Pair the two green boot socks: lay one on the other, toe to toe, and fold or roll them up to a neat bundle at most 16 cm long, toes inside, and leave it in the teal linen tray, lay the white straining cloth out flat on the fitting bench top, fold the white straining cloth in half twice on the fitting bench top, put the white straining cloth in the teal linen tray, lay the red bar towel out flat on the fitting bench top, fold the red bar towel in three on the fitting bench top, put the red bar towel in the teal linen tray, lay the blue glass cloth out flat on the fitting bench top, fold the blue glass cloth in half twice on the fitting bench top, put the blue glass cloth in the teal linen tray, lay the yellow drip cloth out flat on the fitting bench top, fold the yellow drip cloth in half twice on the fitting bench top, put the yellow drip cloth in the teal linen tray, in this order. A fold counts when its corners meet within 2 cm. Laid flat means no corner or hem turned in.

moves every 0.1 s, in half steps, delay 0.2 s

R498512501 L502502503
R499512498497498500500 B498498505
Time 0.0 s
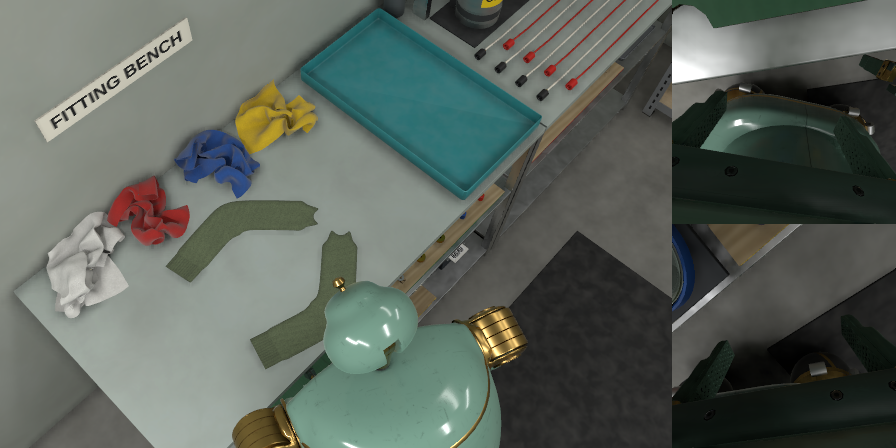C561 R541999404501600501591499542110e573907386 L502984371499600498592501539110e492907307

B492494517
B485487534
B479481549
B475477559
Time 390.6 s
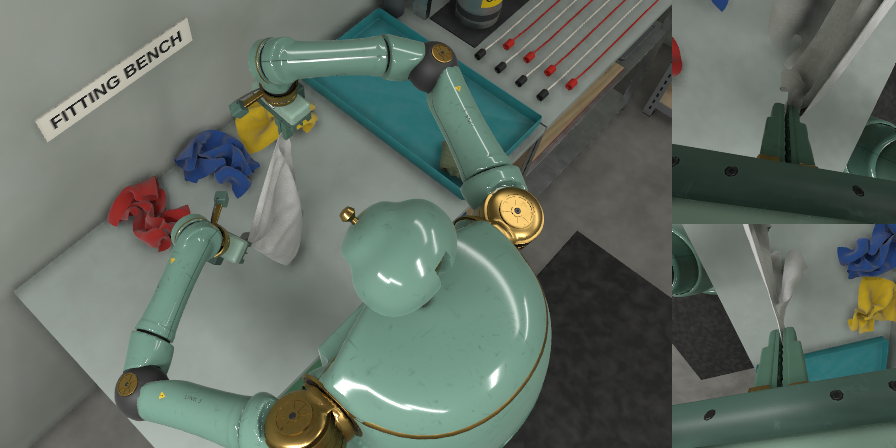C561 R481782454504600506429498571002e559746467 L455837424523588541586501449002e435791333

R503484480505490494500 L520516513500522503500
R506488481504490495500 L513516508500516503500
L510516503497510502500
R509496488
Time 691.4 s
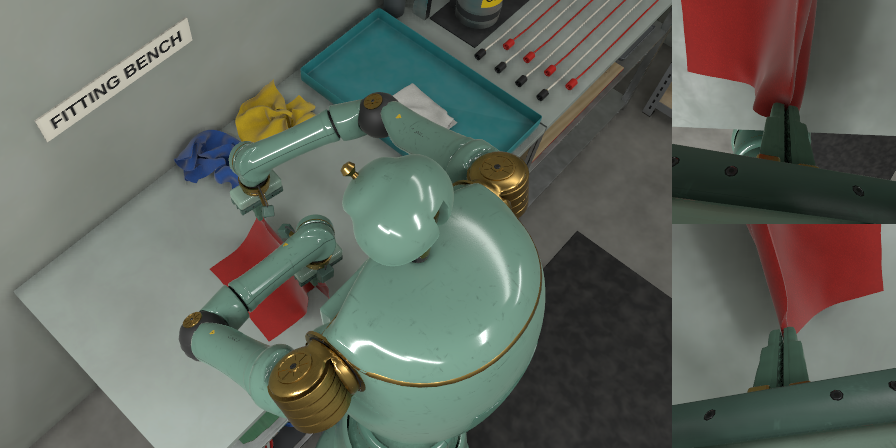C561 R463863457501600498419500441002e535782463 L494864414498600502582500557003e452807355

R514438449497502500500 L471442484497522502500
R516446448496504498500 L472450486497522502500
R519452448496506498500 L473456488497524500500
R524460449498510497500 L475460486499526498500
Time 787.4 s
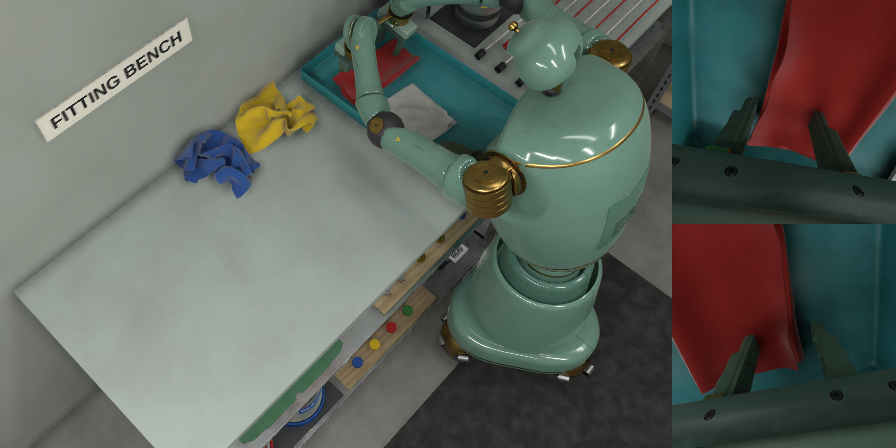C561 R545890615485598510428482567054e631827599 L516889586487598516570520431059e542844502

R501466449501484502500 L543436508511510504500
R504462449 L548432507
R505460446 L550428503511508502500
R506460445500484497500 L548430501508508501500e523458530
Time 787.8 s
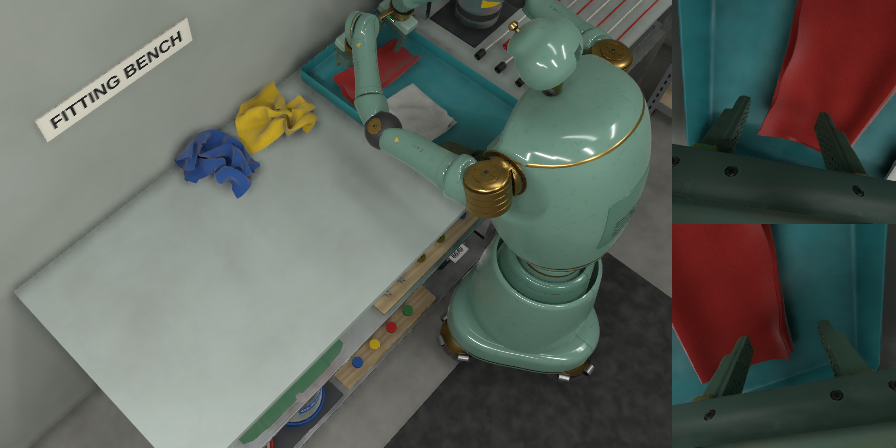C561 R544883615482597514429477566067e633823600 L515884586484597518569524432067e541843500

R510464447499486496500 L547434500507508500500
R516466448496486495500 L544436492506506498500
R517464447496484495500 L545438486504506499500
R519462448499484496500 L544440485504506499500
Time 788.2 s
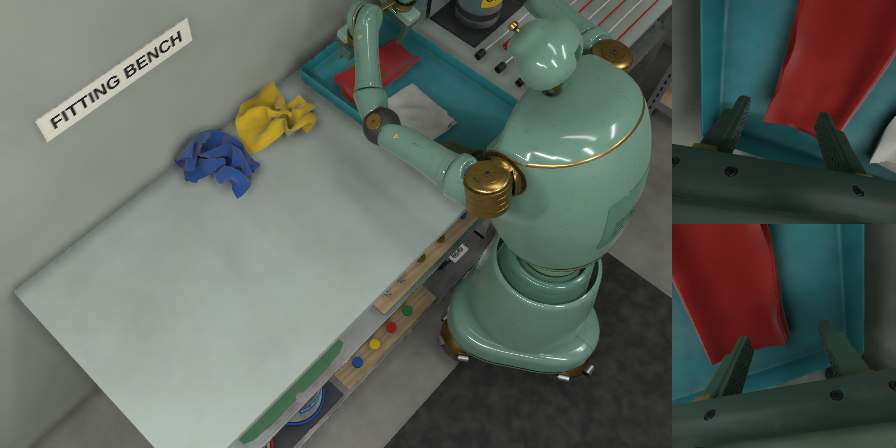C561 R545875614483597514429478567067e634819600 L517875585484597518569524432067e539838500

R523466448499486496500 L544444482504506499500
R525468451498486494500 L543446478504504499500
R527474452498486494500 L540448477504504499500
R524478452499488496500 L536454478504504499500
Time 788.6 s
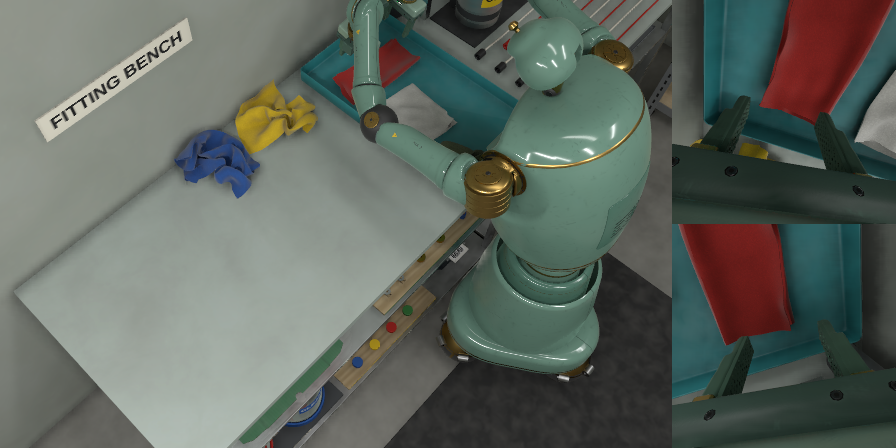C561 R549867613485598511429481567067e636815601 L518868581487598515570520431067e538835499

R521484454 L536460481504504499500
R517486460500488497500 L532466483
L527474490504502502500
hold
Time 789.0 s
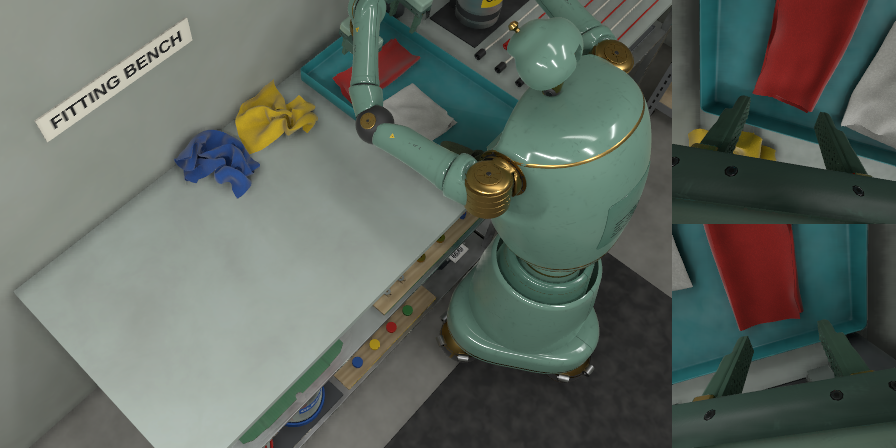C561 R554862611487599510428484568067e639811602 L520862577489598514570518431067e535832496

L526482498
hold
hold
hold
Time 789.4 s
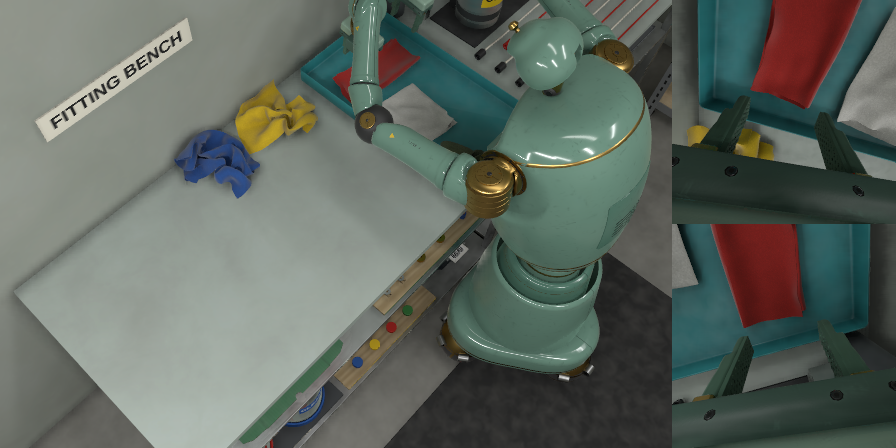C561 R554861610488599509427485567067e640811602 L520861576489599513570517431067e535831496

L526484498
R503502470
hold
hold
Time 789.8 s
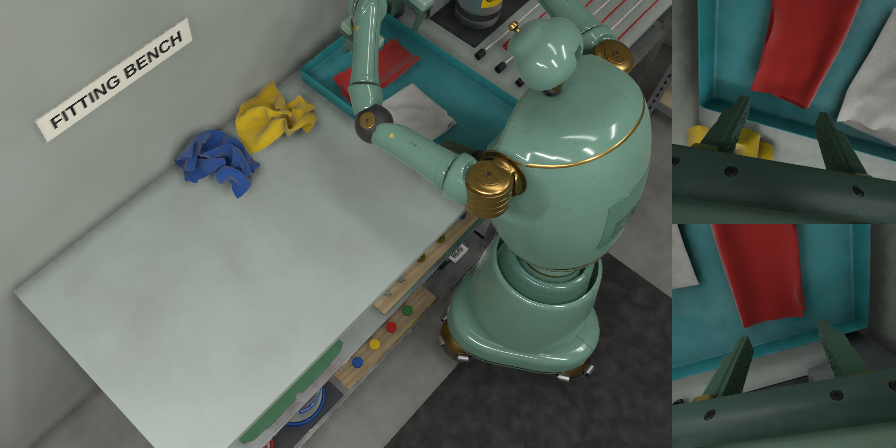C561 R554861610488599509427485567067e639811602 L520861576489599513570517431067e535831496

hold
R513498468500492500500 L525482496507496500500
R524496465499492498503 L525480494507488500503
R534492465497494500500 L526480491507482500500
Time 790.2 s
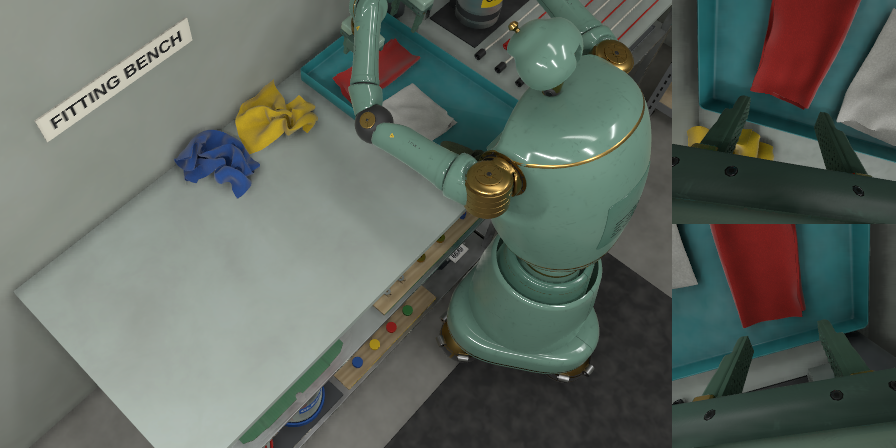C561 R554861610488599509428485567067e639811602 L521861576489599513570517431067e535831496

R540490463497496500497 L526480491506476498497
R545490464496498501500 L526480491506470498500
R551490464494498499497 L527480490506468498497
R553488467494500499497 L526480488508468497500
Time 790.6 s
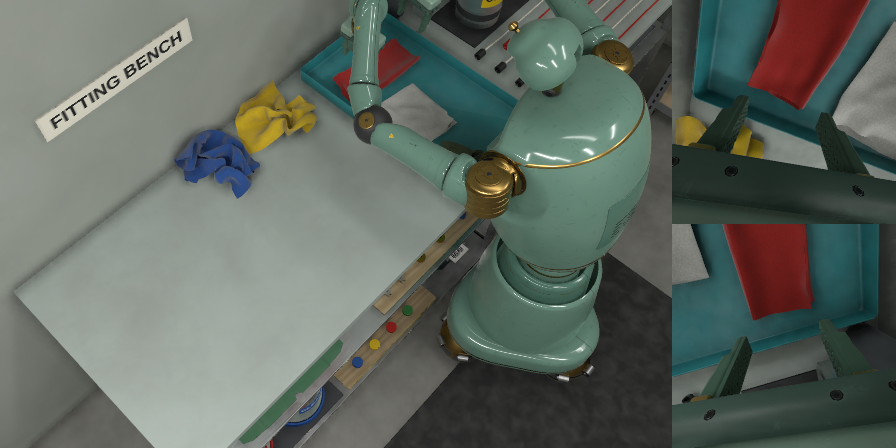C561 R560859609487599507429486570068e645810605 L521861575490599512580516442067e534830495

R554484469494500499497 L526480488508468497497
R554482469494502499497 L527480490506468498500
R556482471494502499497 L529480488506468498497
R554482472494502499497 L529480488506470498500e524506529
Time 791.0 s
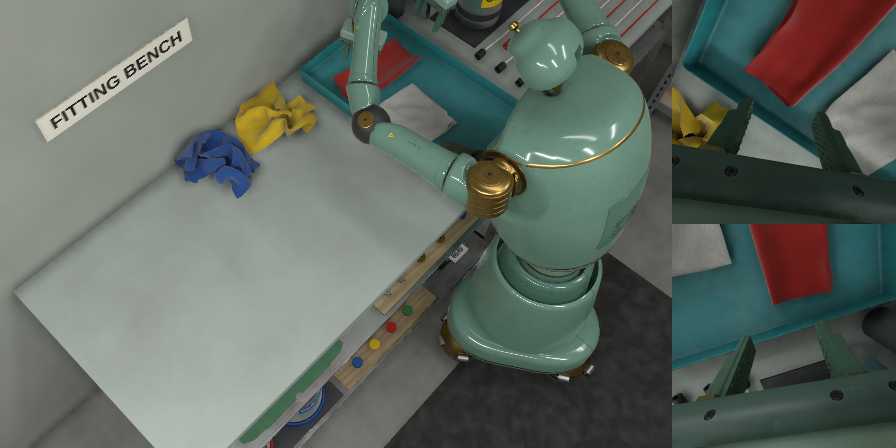C561 R570856605487599503432489572062e655808608 L521860573490599510593513466061e533828494

R554482475493502498497 L526480488505470496497
R552484479493504498497 L527484490505470496500
R548484481493504500497 L523484490506472498496
R550484483493504500496 L523482490506472498500
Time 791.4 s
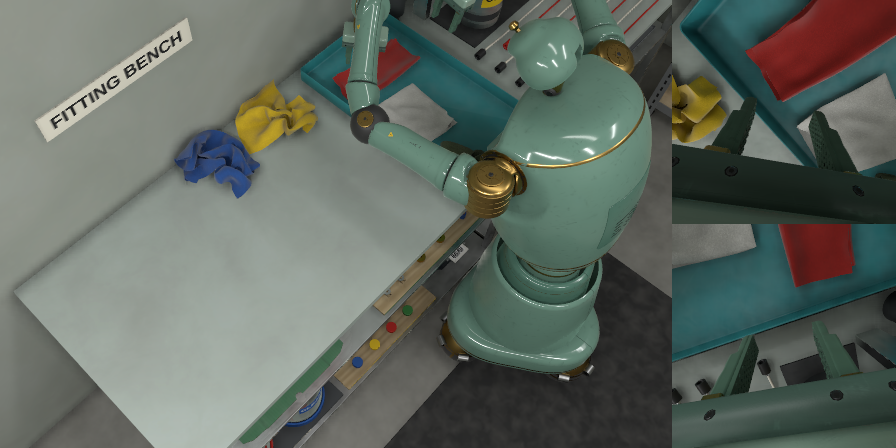C561 R581853601487599499434492575056e665806610 L522859571491599508599509493055e532827493

R552484483494506499500 L523482488506470498500
R551486481494506499500 L524482489506470498500
R548484481493504500497 L526482491506472498497
R544484482493504500500 L526484491503476498500
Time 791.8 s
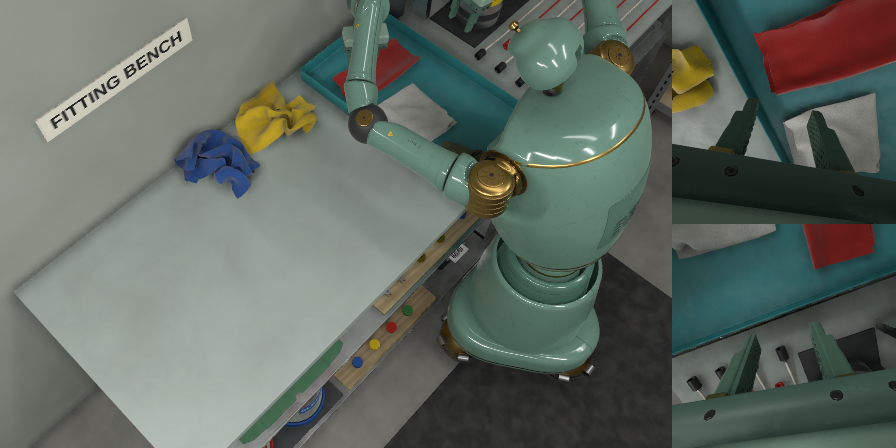C561 R592850598486599496437495577051e676805611 L523858569493600507598506520051e530824490

R540486480494504499500 L523486490503478498500e522512533
R531488484496502498500 L524488492504484499500
R522490489496502498500 L522490493504492502500
R512492493 L522488496504500502500
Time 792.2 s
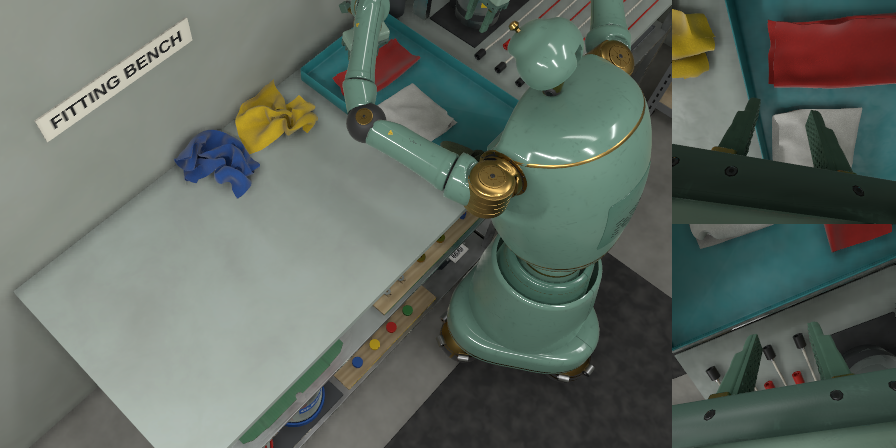C561 R601847594486599492439498580048e685806610 L523856567494600506590503544048e530822489

R505496496500500500503 L523490498504506502503
R502498496
R501498494500500500497 L520492497502508503497
hold
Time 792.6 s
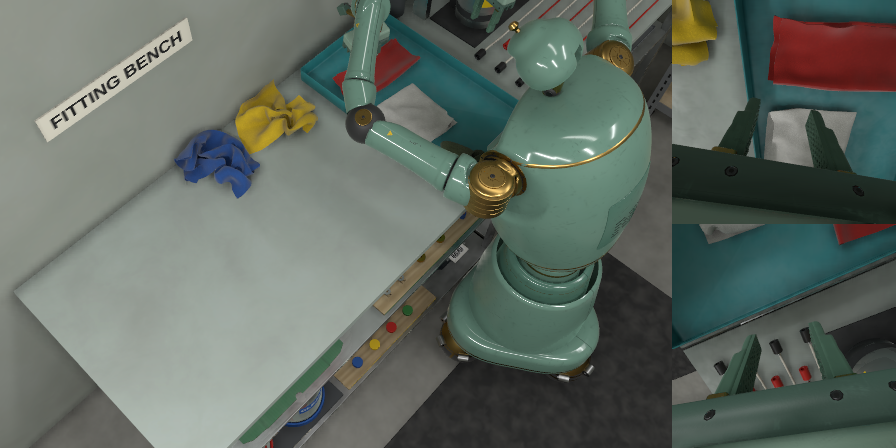C561 R604846593486599491440499580051e687805610 L524856567495600506586502551051e529821488

hold
hold
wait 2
R502496496500500500503 L519492498504506502503
hold
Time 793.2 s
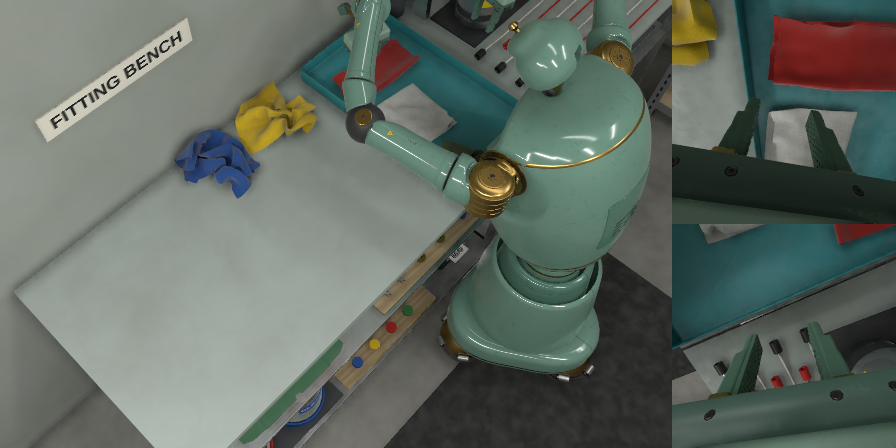C561 R604846593486599491440499580048e687805610 L524856567495600505586502550048e529821489

R502496496500500500497 L519492498504508502497
L522490499
hold
L520490497
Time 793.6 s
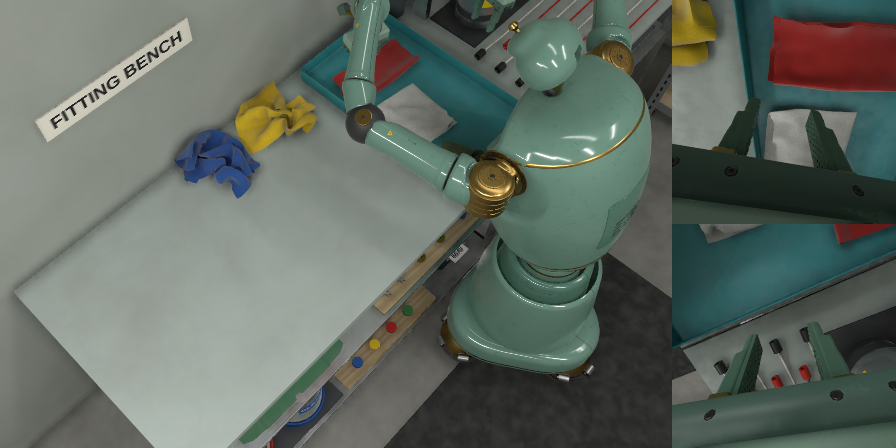C561 R604846593486599491440499580048e687805610 L524856567495600505586501550048e529821489

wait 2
R502498496498500501503 L520492497502506503503
hold
R502498496500500500497 L522490499504508502497 B500501500
B500505500
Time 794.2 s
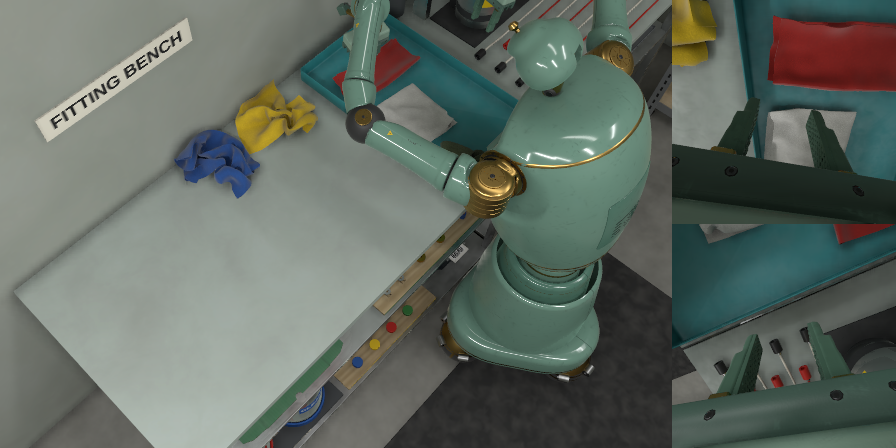C561 R604846593486599491440499580049e687805610 L524856567495600505586502551051e529821489

R501496494 B500513500
B500522500
B500532500
L516492495 B500541500
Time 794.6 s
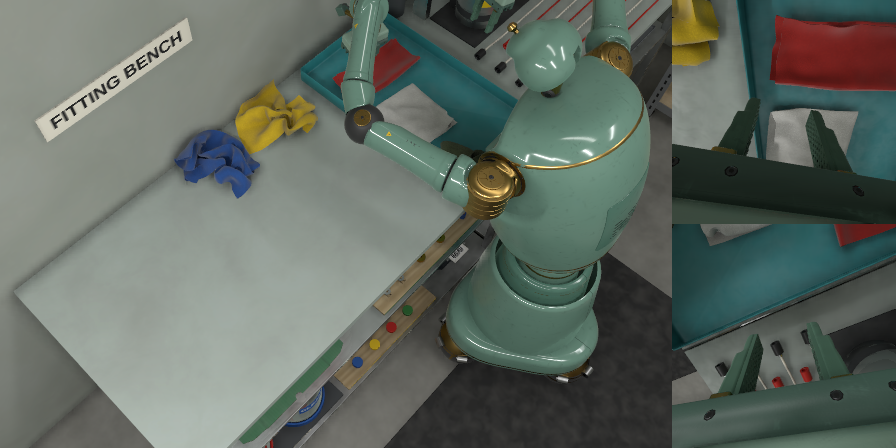C561 R603846592486599490440500580046e685805608 L522856565495600505586501550048e528821487

B500548501
L519492496502506503503 B500554501
B500560501
L519490496 B500565501
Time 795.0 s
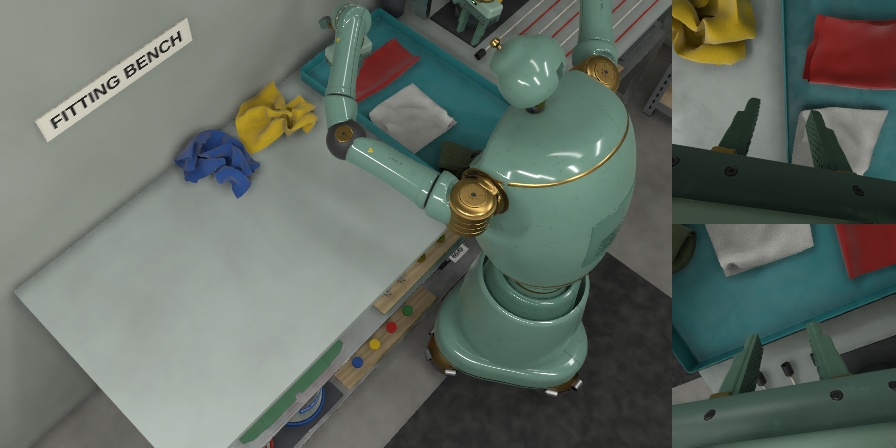C561 R591846580486599490440499580046e674805596 L511856553495600505586501550048e516821475

L516490495505508504500 B500567501
L520490497505508504503 B500570502
L520492497504508502497 B500570502
B500569503
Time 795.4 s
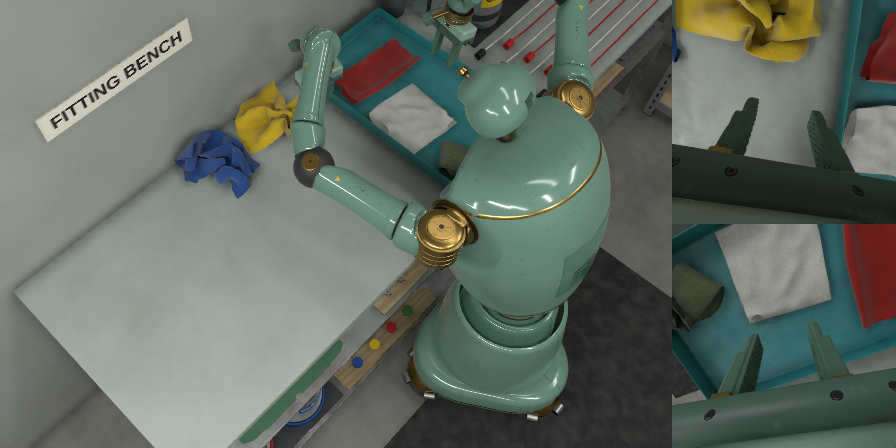C561 R572846560486599491440499580046e655805576 L492856533495600505586502551051e498821455

B500566503
L522490496 B500562504
B500555506
B500547508
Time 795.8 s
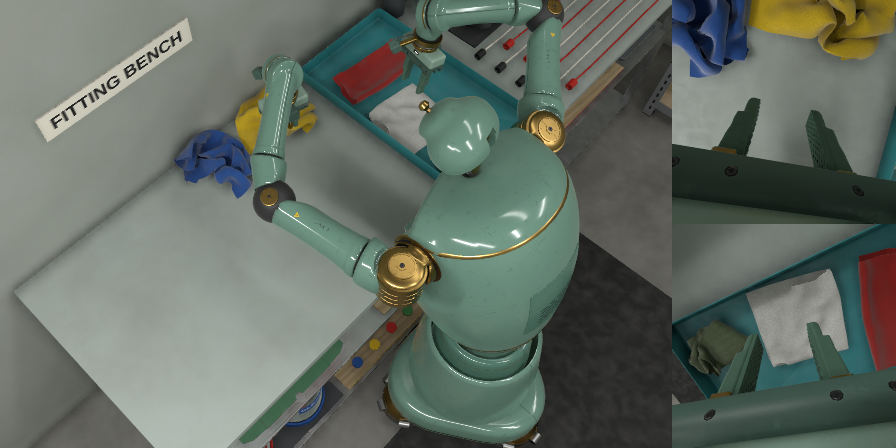C561 R552846538486599491441500581046e635805554 L471856512495600505587501550048e477821434

L523492500502508503503 B500539510
B500531510
L522490499504506505496 B500524510
L522490499505506504497 B500516511
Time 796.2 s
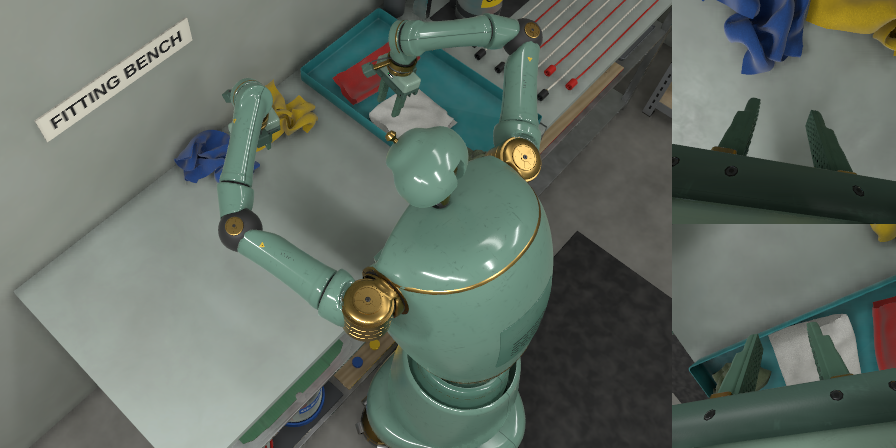C561 R537846521486599491441499581046e620805536 L456856496495600505587501549049e461821418

L522490499504508502500 B500508510
hold
L524490499
hold
